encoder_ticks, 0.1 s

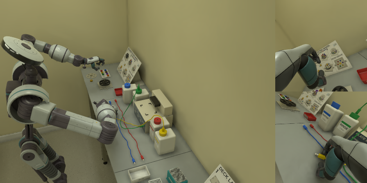R joints 78 25 -101 106 30 -56 74, 566 141 -1, -6 9 -99, 88 47 -1, 16, tips 24 32 133, 26 83 135, 9 54 93. L joints 52 100 -66 116 -9 -32 107, 601 630 244, 53 15 -83, -81 -21 -55, 16, tips 24 -33 133, 26 -84 135, 9 -54 93. Torso joints 549. Base. Camera 250 -1488 1394, 27 78 -56, 95 -33 0
2939,2327,902,3258,2391,1405,2894,16,24,32,133,26,83,135,9,54,93,2641,3186,1293,3371,1946,1684,3269,16,24,-33,133,26,-84,135,9,-54,93,549,0,0,2048

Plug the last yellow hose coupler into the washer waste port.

2938,2327,901,3255,2391,1406,2893,13,24,36,133,26,80,136,9,54,93,2641,3186,1293,3370,1947,1685,3269,17,24,-33,134,26,-84,135,9,-54,93,549,0,0,2048
